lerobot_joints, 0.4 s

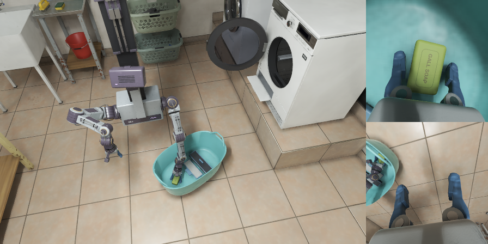R joints 145 39 50 123 69 -33 -15, 323 -218 537, -1 -2 -100, 1 -100 2, 72. L joints 39 4 6 35 -21 22 -43, 315 160 24, 47 -30 -83, -53 -85 0, 72. Torso joints 305. Base. Camera 1252 121 1868, -64 9 -76, 20 98 -5
{"right_j1.pos": 144.9, "right_j2.pos": 39.0, "right_j3.pos": 50.5, "right_j4.pos": 123.1, "right_j5.pos": 69.0, "right_j6.pos": -33.3, "right_j7.pos": -15.0, "right_grip.pos": 100, "left_j1.pos": 39.0, "left_j2.pos": 3.6, "left_j3.pos": 5.8, "left_j4.pos": 35.3, "left_j5.pos": -21.3, "left_j6.pos": 22.2, "left_j7.pos": -42.7, "left_grip.pos": 100, "t1.pos": 305.1, "forward.pos": 0.0, "left.pos": 0.0, "turn_left.pos": 0.0}

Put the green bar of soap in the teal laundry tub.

{"right_j1.pos": 144.8, "right_j2.pos": 38.9, "right_j3.pos": 50.5, "right_j4.pos": 123.0, "right_j5.pos": 69.0, "right_j6.pos": -33.3, "right_j7.pos": -15.1, "right_grip.pos": 100, "left_j1.pos": 53.3, "left_j2.pos": 5.5, "left_j3.pos": 4.9, "left_j4.pos": 59.5, "left_j5.pos": -23.5, "left_j6.pos": 31.3, "left_j7.pos": -47.0, "left_grip.pos": 100, "t1.pos": 305.2, "forward.pos": 0.0, "left.pos": 0.0, "turn_left.pos": 0.0}
